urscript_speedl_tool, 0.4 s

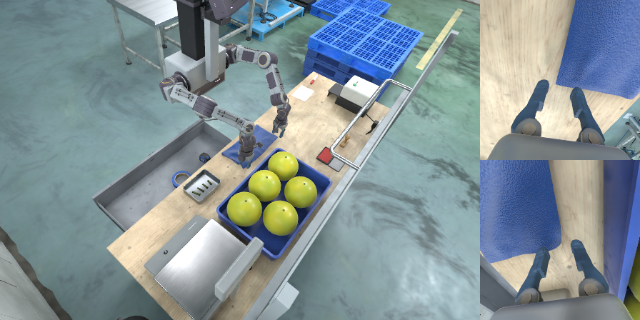R 108 1121 858, 0 100 0, 78 0 -63, 34. L 303 1124 1092, 0 100 0, -77 0 64, 34. Base. Camera 2069, 6 79 62, 100 -7 0

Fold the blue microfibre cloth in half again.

speedl(in_tool([0.009, 0.006, 0.060, 0.00, 0.00, 0.00]), a=5) # right
rq_move(135) # right
speedl(in_tool([0.011, -0.002, 0.058, -0.01, 0.00, 0.00]), a=5) # left
rq_move(134) # left
set_base([0.000, 0.000, 0.000])
